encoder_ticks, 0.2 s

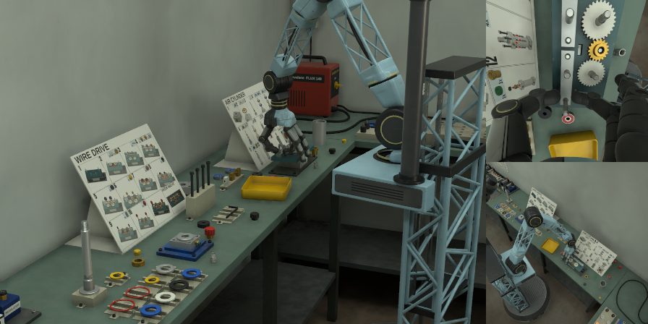R joints -9 25 -23 123 10 33 147, 575 -117 72, -1 -7 -100, -98 -22 3, 17, tips 0 -23 158, 30 95 176, 0 17 160, -30 95 176. Torso joints 480. Base. Camera -812 2098 809, 55 -78 -28, -82 -57 -1
1950,2334,1791,3451,2158,2427,3724,17,0,-23,158,30,95,176,0,17,160,-30,95,176,480,0,0,2048

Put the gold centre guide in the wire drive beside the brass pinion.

1947,2330,1788,3451,2156,2432,3726,18,0,-22,158,30,111,168,0,19,160,-30,113,166,480,0,0,2048
